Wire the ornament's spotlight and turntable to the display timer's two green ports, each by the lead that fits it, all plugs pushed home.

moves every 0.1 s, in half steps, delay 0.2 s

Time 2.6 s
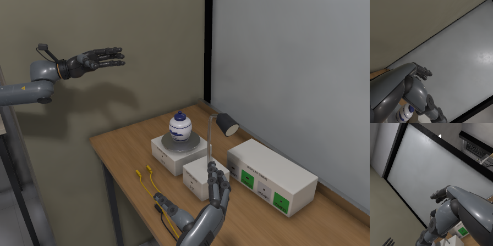C531 R499610374465486593590468529096t517487622i529606624m506607625r482607621e425631270 L436595504588488454454502411096t517513622i529394624m506393625r482393621e305613465

hold
L500504494504500499500
L498514474515502499500
L495526441532502498500
L495532410548502495500
L496528395556502490500
L498516402553500489500
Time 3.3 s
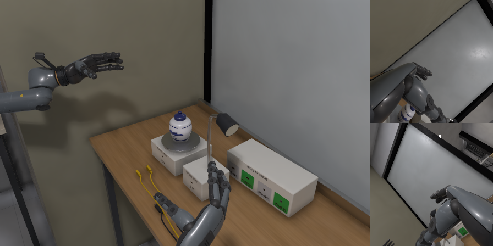C531 R499610375465486593590468529096t517487622i529606624m506607625r482607621e425631270 L436598498587493452453514413096t517513622i529394623m506393625r482393621e304617461

L500506428541500491500
L499500461523500493500
hold
hold
hold
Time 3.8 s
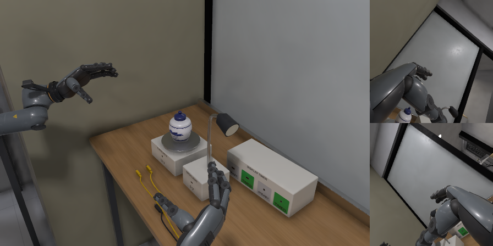C531 R499610374465486593590468529096t517487622i529606624m506607625r482607621e425631270 L435602476588505453457552426096t517513622i529394623m506393625r482393621e304628447

hold
Rt500511502i500501500m500489501r501493501
Rt498517502i500497501m500485501r501485503
Rt498532503m500485501r501485503
Rt499534500i500499500m500487499r501485502
Rt501533498r501485500
